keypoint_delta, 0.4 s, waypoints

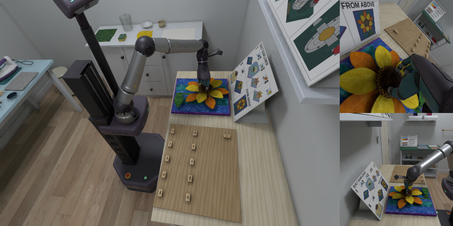R 141 782 824, 1 100 0, 2 0 -100, 29, tips 14 17 125, 15 75 125, 7 45 63, -10 42 56, -22 41 51. Base. Camera 883, -9 78 62, 99 11 0

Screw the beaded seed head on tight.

R501501500510500484486500518t501516497i502485497m500500500r500500501l500500500 B500500500
